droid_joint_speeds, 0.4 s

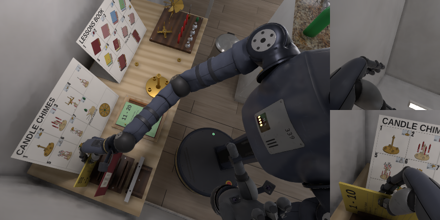R joints 41 10 -47 74 -7 -61 93, 705 -65 129, 40 33 -86, 80 -58 15, 0, tips 15 41 124, 23 54 125, 7 54 125, -10 40 63, -21 40 56. L joints 8 7 -24 140 14 25 51, 319 82 620, 16 -70 70, -3 -71 -70, 96, tips 15 12 123, 21 -106 124, 4 -106 125, -13 -107 122, -28 -104 102. Torso joints 792. Camera 462 65 898, -12 -35 -93, -98 20 6

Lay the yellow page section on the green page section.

[0.03, 0.14, 0.09, 0.37, 0.18, -0.30, -0.07, 1.00, 0.000, 0.000, 0.000, 0.000, 0.000, 0.000, 0.000, 0.000, 0.000, 0.000, 0.000, -0.007, -0.001, 0.000, -0.004, 0.01, -0.01, 0.00, 0.01, 0.00, -0.02, 0.00, 0.00, 0.000, 0.000, 0.000, 0.000, 0.000, 0.000, 0.000, 0.000, 0.000, 0.000, 0.000, 0.000, 0.000, 0.000, 0.000, -0.003]
